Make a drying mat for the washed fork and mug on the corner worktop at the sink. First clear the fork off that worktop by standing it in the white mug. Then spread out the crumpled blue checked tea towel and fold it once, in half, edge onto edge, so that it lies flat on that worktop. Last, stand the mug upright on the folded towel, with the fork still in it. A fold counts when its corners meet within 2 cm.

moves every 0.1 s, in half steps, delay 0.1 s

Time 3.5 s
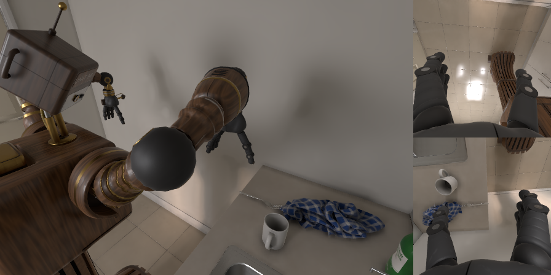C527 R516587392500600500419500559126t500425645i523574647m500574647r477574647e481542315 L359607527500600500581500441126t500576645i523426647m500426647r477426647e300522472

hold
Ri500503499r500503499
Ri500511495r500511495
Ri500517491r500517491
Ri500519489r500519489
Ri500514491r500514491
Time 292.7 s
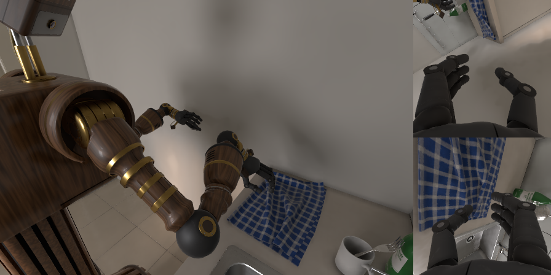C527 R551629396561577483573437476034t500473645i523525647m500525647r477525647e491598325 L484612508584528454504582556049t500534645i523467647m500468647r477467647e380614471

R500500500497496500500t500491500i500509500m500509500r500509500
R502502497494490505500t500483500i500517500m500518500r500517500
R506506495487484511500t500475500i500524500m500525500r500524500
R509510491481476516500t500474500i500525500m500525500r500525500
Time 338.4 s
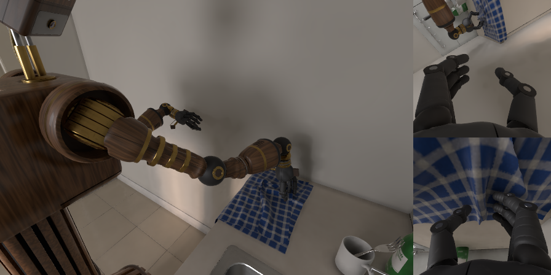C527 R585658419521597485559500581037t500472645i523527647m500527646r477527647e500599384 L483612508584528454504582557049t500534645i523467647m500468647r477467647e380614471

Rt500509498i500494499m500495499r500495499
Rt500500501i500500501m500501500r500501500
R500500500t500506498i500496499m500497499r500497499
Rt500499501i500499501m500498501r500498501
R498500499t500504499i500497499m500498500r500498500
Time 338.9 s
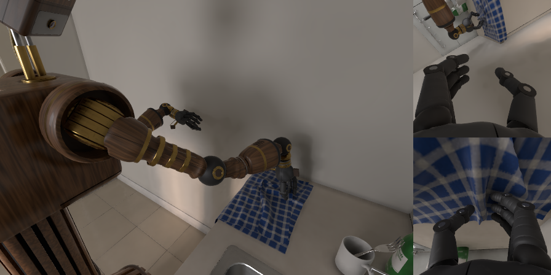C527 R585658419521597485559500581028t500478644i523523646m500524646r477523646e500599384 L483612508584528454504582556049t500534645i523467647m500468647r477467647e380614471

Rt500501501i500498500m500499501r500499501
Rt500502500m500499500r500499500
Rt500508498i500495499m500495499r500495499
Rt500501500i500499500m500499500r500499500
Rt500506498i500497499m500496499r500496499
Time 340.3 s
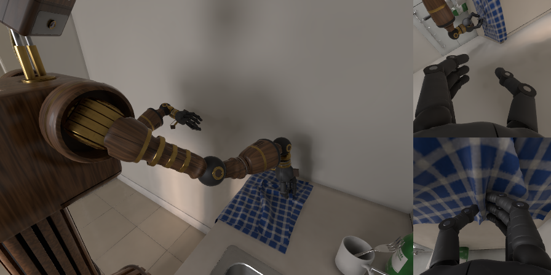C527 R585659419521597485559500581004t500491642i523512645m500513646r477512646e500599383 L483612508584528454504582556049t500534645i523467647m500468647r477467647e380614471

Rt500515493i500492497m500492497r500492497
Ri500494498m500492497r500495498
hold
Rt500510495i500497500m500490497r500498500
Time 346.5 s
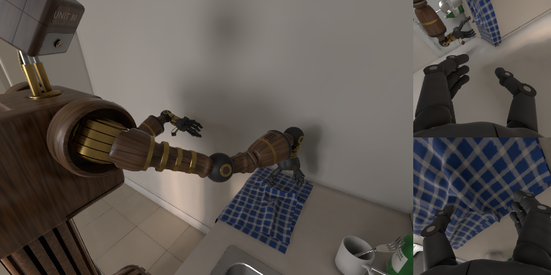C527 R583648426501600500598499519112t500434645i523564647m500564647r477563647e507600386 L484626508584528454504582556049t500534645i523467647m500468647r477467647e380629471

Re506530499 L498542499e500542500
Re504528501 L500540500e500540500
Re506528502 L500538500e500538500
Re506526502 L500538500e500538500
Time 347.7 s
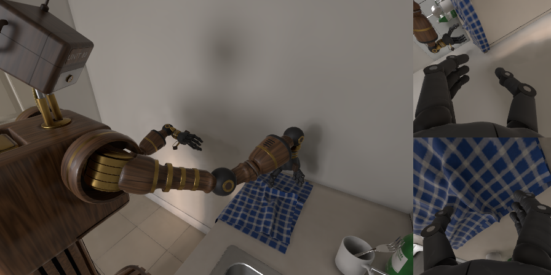C527 R583648426501600500598499519112t500434645i523564647m500564647r477563647e510614387 L483647508584528454504582556049t500534645i523467647m500468647r477467647e380649471

hold
hold
R500504500
R502510501
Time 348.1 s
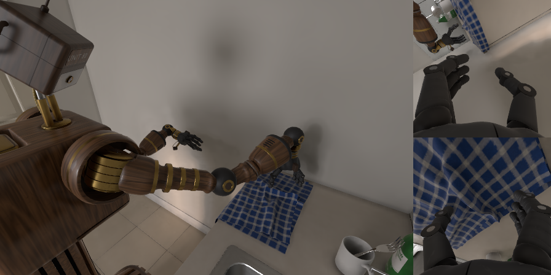C527 R583648426500600500598500519112t500434645i523564647m500564647r477563647e510614387 L484647508584528454504582557049t500534645i523467647m500468647r477467647e380649471

R505516504
R509524504
R511530505501500498500
R511536505
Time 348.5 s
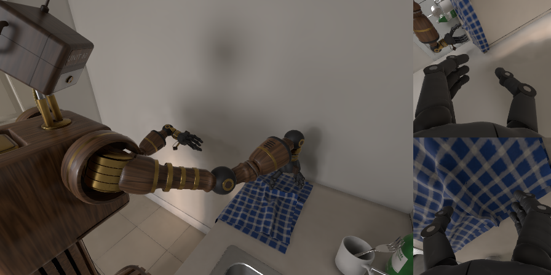C527 R585654427501600500598499519112t500434645i523564647m500564647r477563647e509613389 L484647508584528454504582557049t500534645i523467647m500468647r477467647e380649471

R508534503
R504528501
R502520501 L498500499
R500512500
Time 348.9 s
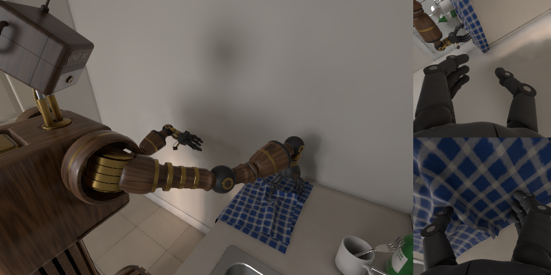C527 R586660428501600500598499519112t500434645i523564647m500564647r477563647e509613390 L483647508584528454504582557049t500534645i523467647m500468647r477467647e380649471

hold
hold
hold
R500502500
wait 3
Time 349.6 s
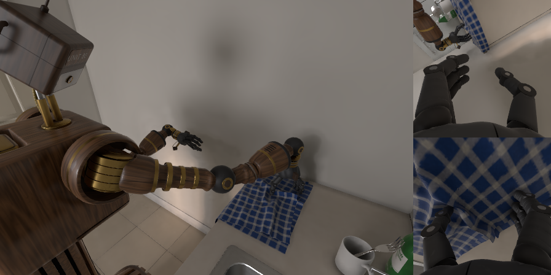C527 R586661428501600500598499519112t500434645i523564647m500564647r477564646e509613390 L483647508584528454504582556049t500534645i523467647m500468647r477467647e380649471

R500504500501500498500t500498500i500502500m500503500r500503500
R503504500r500504500
R506504499t500496500i500504500m500504500r500506500
R506504499500502500500t500495500i500504500m500503500r500505500
R506502499t500495500r500504500
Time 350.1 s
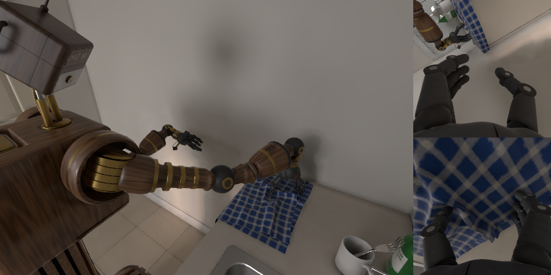C527 R587661427501600501598499519119t500431645i523567647m500568647r477568646e509612390 L483647508584528454504582557049t500534645i523467647m500468647r477467647e380649471

R507504500501502498500t500493499i500504500m500503500r500505500
R507504500501502498500m500503500r500505500
R507502500500502500500t500494499i500504500m500504500r500506499
Rr500505499
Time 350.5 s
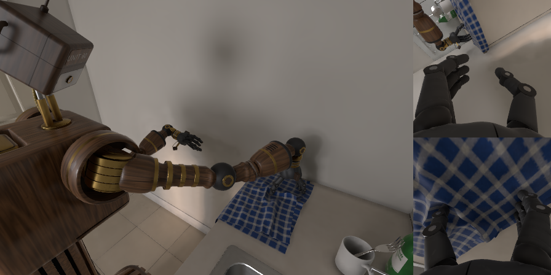C527 R588661427501600501598499518126t500425644i523572646m500572646r477574647e510609392 L483647508584528454504582557049t500534645i523467647m500468647r477467647e380649471

R504502501t500499500
R503502500t500501501
R501502498500502500500t500502501r500500501
Rt500503501r500499500
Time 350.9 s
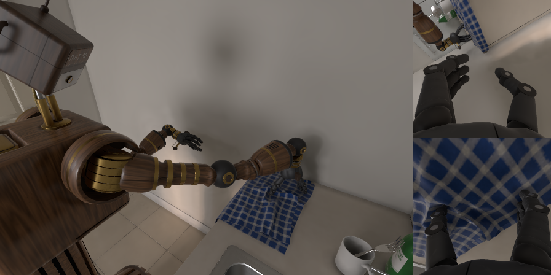C527 R589661428501600501599499517126t500422644i523574646m500574646r477578646e510609392 L483647508584528454504582557049t500534645i523467647m500468647r477467647e380649471

Rt500503501r500497500
Rt500503501r500497500
Rt500503501r500497500
Rt500503502r500497501
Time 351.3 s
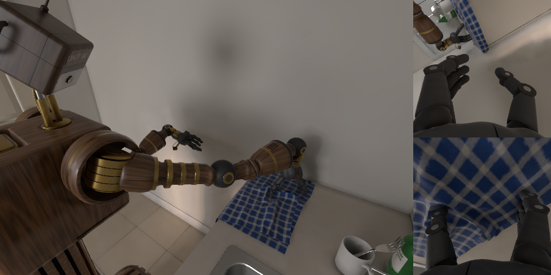C527 R589661427501600501599499517126t500423644i523574646m500574646r477575646e510609392 L483647508584528454504582557049t500534645i523467647m500468647r477467647e380649471

Rt500503502
R500500500m500501500
R500496500t500505501i500497500m500498500r500496501
R500488500498498499500t500508503i500496502m500496502r500495502
R500482497500496497500t500515505i500492503m500491503r500492503
R500476497500494497500t500522505i500488503m500487503r500488503
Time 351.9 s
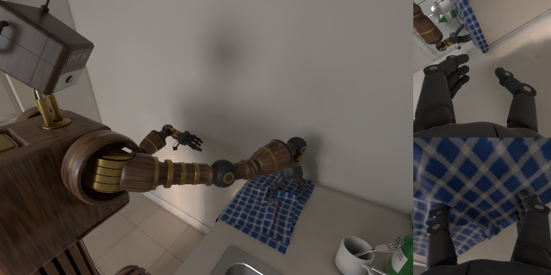C527 R589659428501600500598499518125t500429647i523572647m500572647r477571647e510609391 L483647508584528454504582556049t500534645i523467647m500468647r477467647e380649471

R499474494498492499500t500518503i500491502m500490502r500491502
R499476494496488499500t500494496i500501498m500501498r500501498
R499484492492482497500t500488495i500503497m500503497r500503497
R499488492494478495500t500489495r500503497
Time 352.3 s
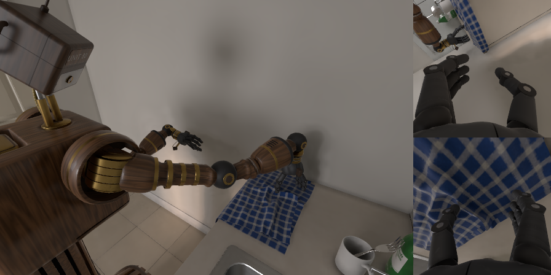C527 R589654426503600498597498526104t500441649i523564649m500563649r477564649e510609391 L483647508584528454504582557049t500534645i523467647m500468647r477467647e380649471

R500490490492478497500t500497497i500499499m500499499r500499499
R501490488492478497500t500504498i500497499m500497499r500497499
R501492488492476497500t500506499i500496500m500496500r500496500
R501494488492476497500i500496500m500496500r500496500
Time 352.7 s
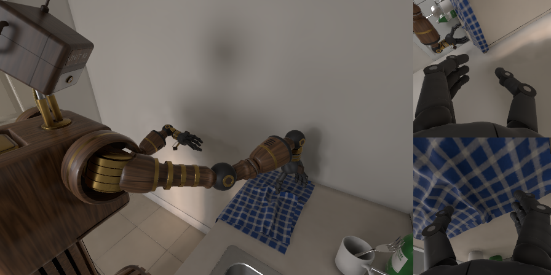C527 R589652424507600493591497542108t500436645i523563647m500562647r477563647e510612390 L483647508584528454504582557049t500534645i523467647m500468647r477467647e380649471

R501494488494478495500i500495500m500495500r500495500
R499498487492478494500r500495500
R499504487491478496500t500505500i500496500m500496500r500495500
R501508488492478497500t500502500i500495500m500495500r500495500
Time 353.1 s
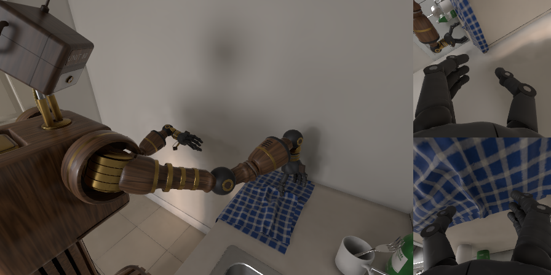C527 R589652421512599489581497558100t500440645i523558647m500557647r477557647e509615388 L483647508584528454504582557049t500534645i523467647m500468647r477467647e380649471

R500510490492476497500t500506500m500495500r500495500
R500510490492478497500t500508500i500495500m500495500r500495500
R498510489494480495500t500506500i500495500m500495500r500495500
R500512490495484496500t500508500i500495500m500495500r500495500
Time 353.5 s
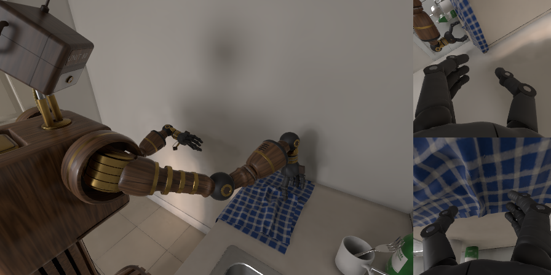C527 R589654419517597485570499571088t500446645i523553647m500552647r477552647e508620385 L483647508584528454504582556049t500534645i523467647m500468647r477467647e380649471

R500514493496486499500t500508500i500495500m500495500r500495500
R500516497i500495500m500495500r500495500
R500516497498496499500t500507500i500495500m500495500r500495500
R500512497t500505500i500495500m500495500r500495500
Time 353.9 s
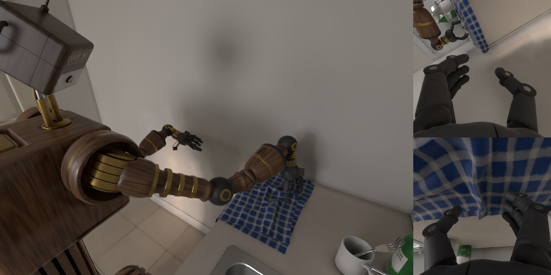C527 R589657418519597484564500577075t500453645i523547647m500547647r477546647e507622384 L483647508584528454504582557049t500534645i523467647m500468647r477467647e380649471

R498506499t500499500i500495500m500495500r500495500
R498502499500498500500t500499500i500495500m500496500r500496500
Rt500502500
Rt500506500i500498500m500498500r500498500
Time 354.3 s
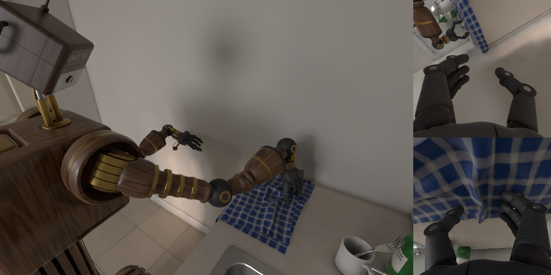C527 R589659417520597484562500578069t500455645i523542647m500542647r477541647e507623383 L483647508584528454504582557049t500534645i523467647m500468647r477467647e380649471

Rt500502500i500497500m500497500r500497500
Ri500499500m500499500r500499500
Rt500507499i500495500m500495500r500495500
Rt500503500i500497500m500498500r500498500
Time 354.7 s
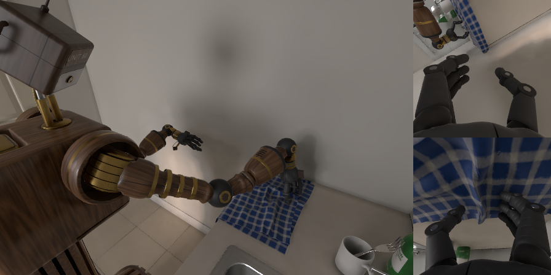C527 R589659417520597484562500578063t500458645i523540647m500539647r477539647e507623383 L483647508584528454504582556049t500534645i523467647m500468647r477467647e380649471

Rt500507499i500496500m500496500r500496500
Rt500499500i500499500m500500499r500501500
Rt500502500i500497500m500497500r500498500
Rt500504500r500498500
Rt500503500i500497500m500497500r500497500
Rt500504500
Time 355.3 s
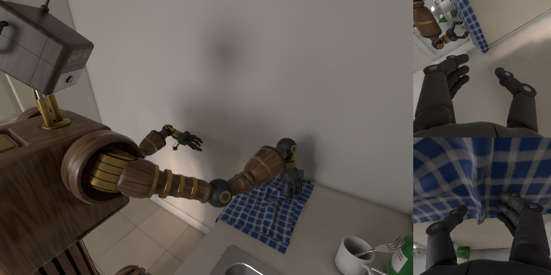C527 R589659417520597484562500578054t500464645i523536647m500535646r477536647e507623383 L483647508584528454504582556049t500534645i523467647m500468647r477467647e380649471

Rt500511498i500493499m500494499r500494499
Rt500503500i500498500m500499500r500498500
Rt500509498i500495499m500495499r500495499
Rt500500501i500499500m500500501r500500501
